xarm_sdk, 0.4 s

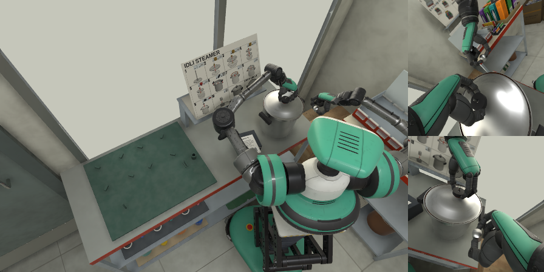R 452 -146 207, -9 24 -97, 94 34 0, 8, tips 18 30 107, 18 62 108, 6 45 63, -10 43 56, -22 42 51. L 520 -7 228, 0 -1 -100, -6 100 -1, 33, tips 16 -21 124, 23 -70 125, 6 -68 124, -10 -43 56, -22 -42 51. Base. Camera -326 471 1252, 54 -4 -84, -7 -100 0
right.set_servo_cartesian([451.5, -145.6, 206.6, 179.9, -14.9, 109.8])
right.set_gripper_position(72)
right.move_thumb(17.5, 30.4, 106.6)
right.move_index(17.8, 62.5, 107.8)
right.move_middle(6.3, 44.6, 63.0)
right.move_ring(-9.7, 43.2, 55.8)
right.move_little(-22.0, 41.8, 51.1)
left.set_servo_cartesian([519.9, -7.0, 228.2, -179.6, 0.2, -176.3])
left.set_gripper_position(296)
left.move_thumb(15.6, -20.9, 124.1)
left.move_index(23.1, -70.0, 125.3)
left.move_middle(6.2, -68.5, 124.4)
left.move_ring(-9.9, -43.1, 55.9)
left.move_little(-21.8, -41.8, 50.8)
base.move(0.0, 0.0, 0.0)

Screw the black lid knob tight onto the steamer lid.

right.set_servo_cartesian([452.7, -146.4, 206.1, 180.0, -15.0, 109.8])
right.set_gripper_position(0)
right.move_thumb(17.8, 34.4, 104.5)
right.move_index(18.8, 57.1, 105.4)
right.move_middle(6.3, 44.3, 63.3)
right.move_ring(-9.8, 43.4, 55.4)
right.move_little(-21.6, 41.7, 51.5)
left.set_servo_cartesian([520.8, -10.8, 220.6, -179.3, -0.3, -202.0])
left.set_gripper_position(162)
left.move_thumb(17.2, -46.7, 117.2)
left.move_index(21.7, -58.0, 122.3)
left.move_middle(6.3, -60.2, 122.1)
left.move_ring(-10.2, -42.7, 56.1)
left.move_little(-21.4, -41.5, 51.0)
base.move(0.1, -0.1, 0.0)
